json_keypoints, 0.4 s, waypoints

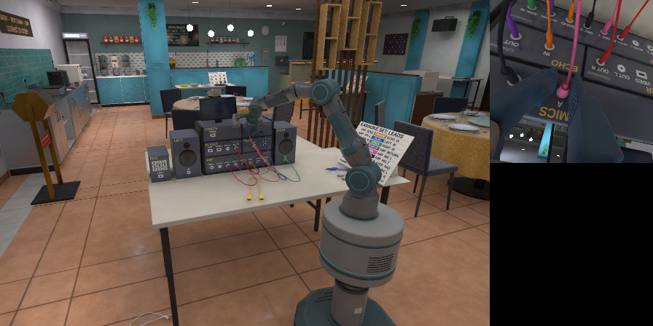R 634 389 1050, 64 7 -77, -12 99 0, 21. Base. Camera -1018 755 1511, 91 -19 -36, -21 -98 -1
{"arm": {"points": [557.5, 379.8, 1141.6, 636.5, 368.2, 1049.6, 631.7, 409.3, 1049.6]}, "base": [0.0, 0.0, 0.000]}

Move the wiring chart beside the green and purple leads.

{"arm": {"points": [480.0, 345.9, 1253.8, 559.1, 334.2, 1161.9, 554.2, 375.3, 1161.8]}, "base": [0.2, 0.0, 0.000]}
